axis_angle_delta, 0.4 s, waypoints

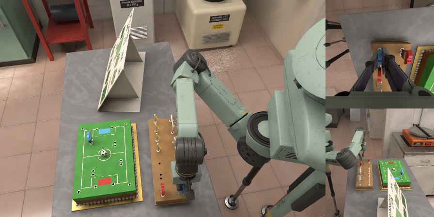R 458 165 84, 0 0 -100, 96 29 0, 9. Base. Camera 461 481 907, 12 -60 -79, -98 -20 0

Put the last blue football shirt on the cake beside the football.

position: 0.9 -0.2 5.6; gripper: 0.7
base: 0.0 0.0 0.0
